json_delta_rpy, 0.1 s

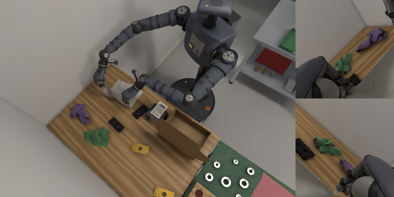R 763 -198 154, 16 22 -96, 79 56 26, 0, tips 11 53 122, 21 49 125, 1 51 126, -12 47 122, -27 49 110. L 681 -9 154, 27 -4 -96, -96 -1 -27, 0, tips 16 -49 124, 22 -55 127, 5 -43 123, -13 -47 122, -27 -49 109. Base. Camera 817 621 1386, -20 -40 -89, -85 52 -5

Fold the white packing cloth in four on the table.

{"right": {"position": {"x": -5.8, "y": -2.2, "z": -4.3}, "rotation": {"roll": 0.7, "pitch": -1.0, "yaw": -0.1}}, "left": {"position": {"x": -5.2, "y": -2.7, "z": -3.8}, "rotation": {"roll": 0.5, "pitch": -1.1, "yaw": 0.1}}}
